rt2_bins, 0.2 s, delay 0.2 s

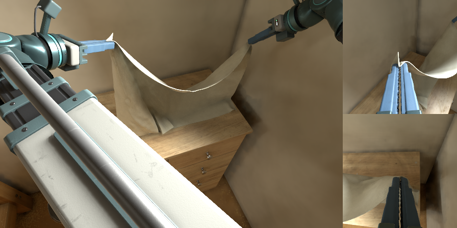R 740 272 1247, 33 57 -75, 69 -69 -22, 2. L 404 599 1330, 91 -9 -40, -10 -99 0, 3. Camera 68 258 1624, 56 26 -79, 44 -90 1

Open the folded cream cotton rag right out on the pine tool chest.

0 128 128 134 127 128 128 255 128 128 134 128 129 128 242
